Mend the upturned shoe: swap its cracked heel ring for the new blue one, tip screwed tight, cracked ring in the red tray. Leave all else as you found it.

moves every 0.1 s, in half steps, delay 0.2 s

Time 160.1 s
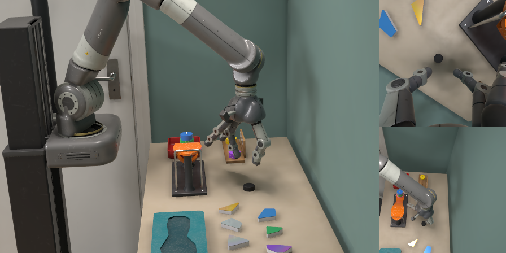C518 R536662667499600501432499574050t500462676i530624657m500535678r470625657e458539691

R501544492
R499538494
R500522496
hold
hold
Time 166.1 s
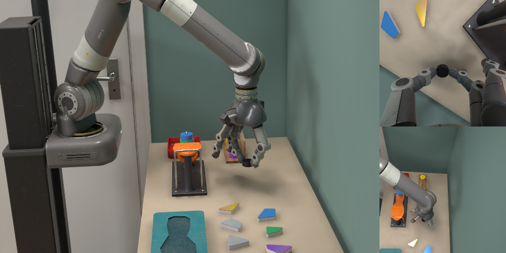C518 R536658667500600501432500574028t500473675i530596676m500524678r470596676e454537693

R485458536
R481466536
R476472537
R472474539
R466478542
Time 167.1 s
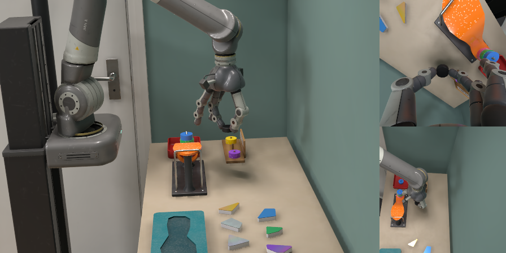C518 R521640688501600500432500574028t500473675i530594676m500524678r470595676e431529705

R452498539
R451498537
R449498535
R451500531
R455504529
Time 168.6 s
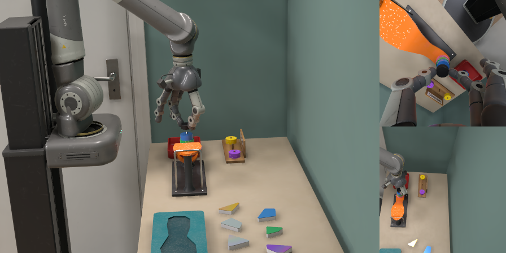C518 R493646708500600501432500574028t500473675i530594676m500524678r470595676e408527712

R500502500
R500506500
R500508502
R500508504
hold
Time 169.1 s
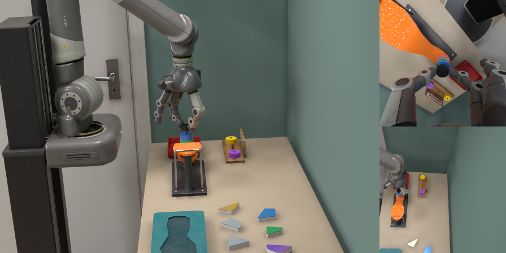C518 R493647708500600501432500573028t500473675i530594676m500524678r470595676e408527712

hold
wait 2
R500502500
hold
R500502500
R502502500
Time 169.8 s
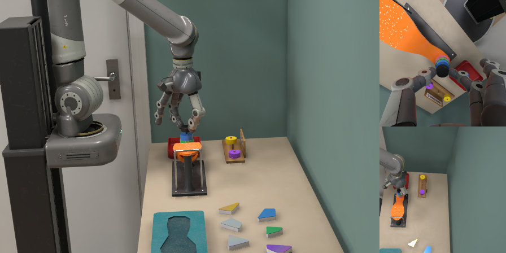C518 R493648709500600501432500573028t500473675i530594676m500524678r470595676e409527712

R500502500
R500502500
R500502500
hold
R500502500
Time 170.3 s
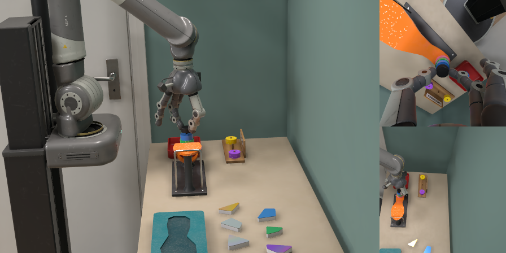C518 R493649709500600501432500573028t500473675i530594676m500524678r470595676e410527712

R500502500
R500504498
hold
R500502500
hold
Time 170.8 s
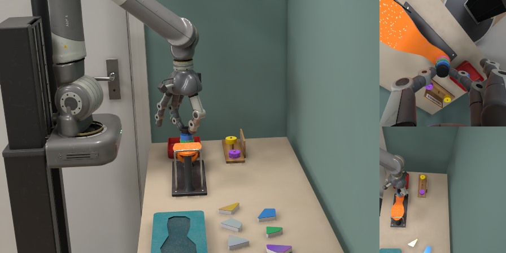C518 R493649709500600501432500573028t500473675i530594676m500524678r470595676e410527712

R500502500
R500502500
R502502500
R502502498
R500500500
hold
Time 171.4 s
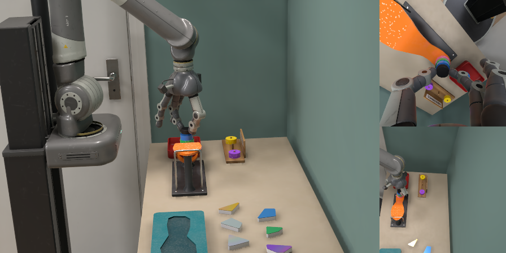C518 R493650709500600501432500573028t500473675i530594676m500524678r470595676e411527712

hold
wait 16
R500500500500506500500
R500500500500518500500
R500500500500528500500
R500500500500530500500
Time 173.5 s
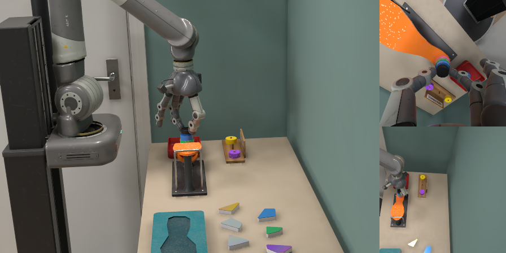C518 R493650709500600501436500577028t500473675i530594676m500524678r470595676e410527712

R500500500500530500500
R500500500500530500500
R500500500500530500500
R500500500500530500500
R500500500500530500500
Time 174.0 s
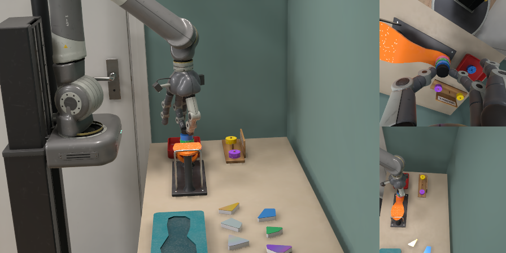C518 R493650709500600500461500592028t500473675i530594676m500524678r470595676e410527712

R500500500500530500500
R500500500500530500500
R500500500500530500500
R500500500500530500500
R500500500500530500500
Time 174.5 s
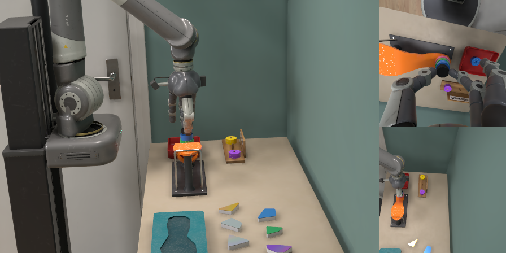C518 R493650709500600500489500599028t500473675i530594676m500524678r470595676e411527712

R500500500500530500500
R500500500500530500500
R500500500500530500500
R500500500500530500500
R500500500500524500500
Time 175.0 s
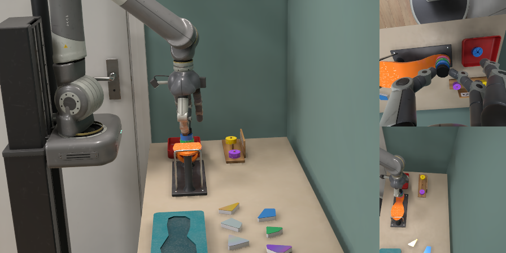C518 R493650709500600500518500598028t500473675i530594676m500524678r470595676e411527713

R500500500500512500500
hold
hold
R500500500500514500500
R500500500500544500500
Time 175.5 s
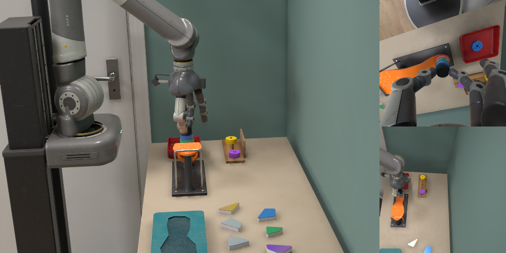C518 R493650709500600500529500596028t500473675i530594676m500524678r470595676e411527713

R500500500500568500500
R500500500500576500500
R500500500500576500500
R500500500500576500500
R500500500500576498500
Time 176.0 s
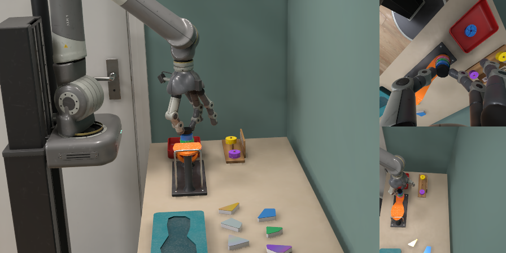C518 R494650709500600500578500563028t500473675i530594676m500524678r470595676e411527713

R500500500500576498500
R500500500500576500500
R500502500502576500500
R500500498502574500500
R500500498500574500500
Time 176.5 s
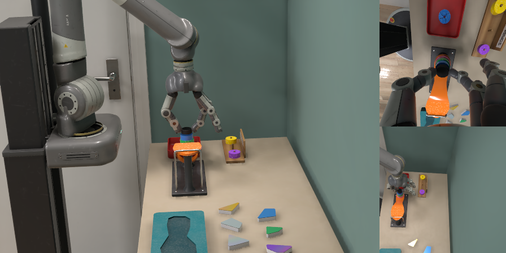C518 R494650709500600500600500495028t500473675i530594676m500524678r470595676e411527714

R500502500500576500500
R500500500500576500500
R500500500500574500500
R500500500500576500500
R500500500500576500500
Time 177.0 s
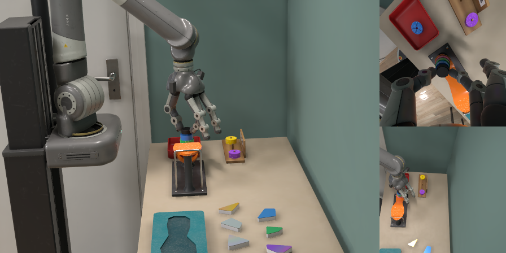C518 R494650708500600500572500430028t500473675i530594676m500524678r470595676e411527715

R500500500500574500500
R498502498500576500500
R500500500500490500500
hold
hold
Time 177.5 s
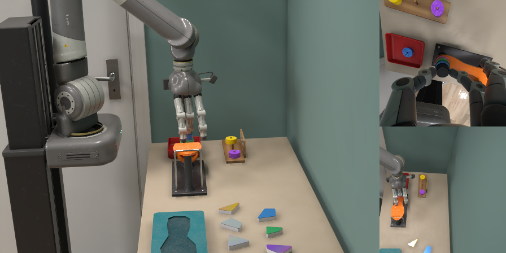C518 R494650708500600498533499406028t500474675i530594676m500525678r470594677e411527716

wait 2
Rt500504499m500492497
Rt500502500m500497499
R500500500t500499500m500501500
Rt500498500m500502500
Rt500497500m500503500
Rt500496500m500504500
Ri500504498m500504500r500504498
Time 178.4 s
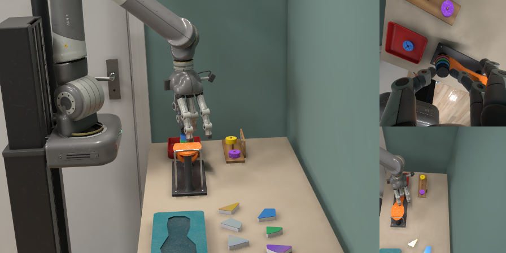C518 R494650709500600499540499408032t500472676i530594676m500527678r470594676e411527716

Ri500506498r500506497
Ri500513493r500514492
Rt500499500i500516491r500520488
Rt500499500i500516490r500519488
Ri500513491r500514490
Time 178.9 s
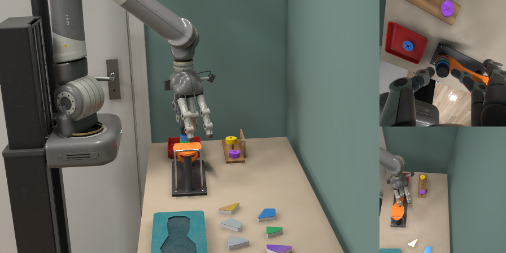C518 R494650709500600499540499408039t500468676i530607670m500531678r470608669e411527716

Ri500511492r500508493
Ri500508494r500505496
R500500500500498500500
R500500500500476500500i500501498r500502499
R500500500500452500500
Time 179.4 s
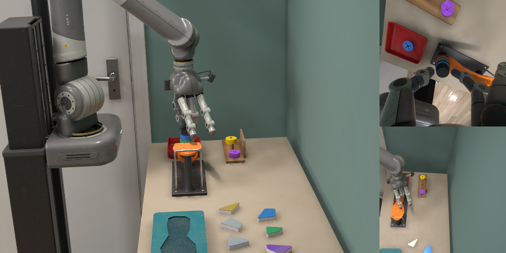C518 R494650709500600499541499409040t500468676i530624658m500531678r470624657e411527716

R498500498500442500500i500502498
R498500498500440500500
R500500500500440500500
R500500500500440500500
R500500498500440500500
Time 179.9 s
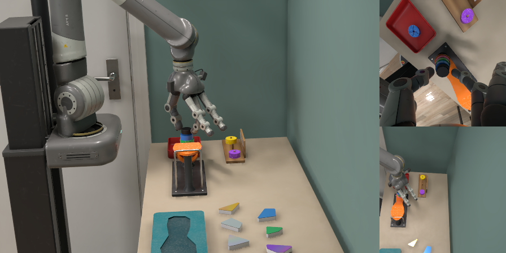C518 R494650709501600499581499441040t500468676i530623659m500531678r470623658e410527715

R500500500500440500500r500502498
R500500500500444500500
R500500500500464500500
R498500500500486500500
hold
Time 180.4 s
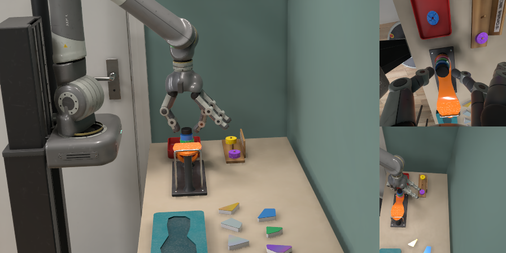C518 R494650709501600499599499486040t500468676i530623659m500531678r470623659e410527714

hold
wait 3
Rt500505500i500502498m500495500r500502498
hold
Rm500495500
Rt500504500m500495500
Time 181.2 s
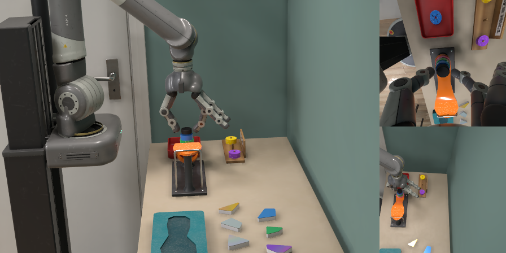C518 R494650709501600499599499489033t500471676i530622659m500528678r470622659e410527714

Rt500504500m500499500
Rt500501500m500497499
Rt500503499i500501499m500493498r500501499
Rt500506498i500496503m500488496r500496503
Ri500492506r500493506
Rt500506498i500492506m500488496r500492506
Ri500495503r500494504
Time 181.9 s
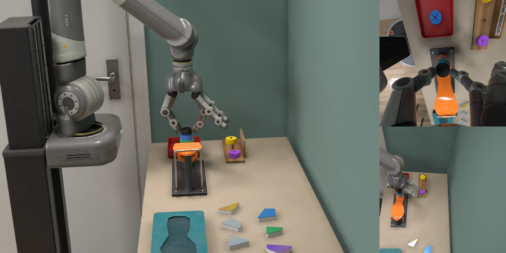C518 R494650709501600499599499489028t500474676i530615665m500525678r470616665e410527714

Rt500506498i500499501r500495503
Ri500501499r500494504
Rr500493504
hold
hold
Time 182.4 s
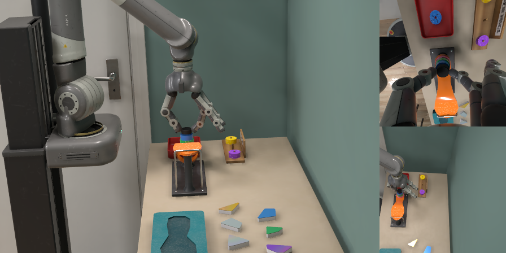C518 R494650709501600499599499489028t500474675i530605672m500525678r470606671e410527714

Ri500504497r500495502
hold
Rr500495502
Rr500495502
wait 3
R500498498500504500500
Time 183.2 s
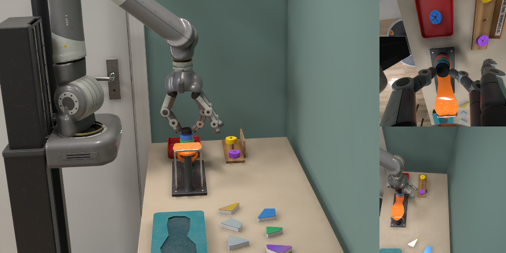C518 R494650709501600499599499489028t500474675i530602674m500525678r470595676e410527714

R500498500500512500500
R500500500500520500500
R500500500500522500500
R500500500500520500500
R500500500500520500500
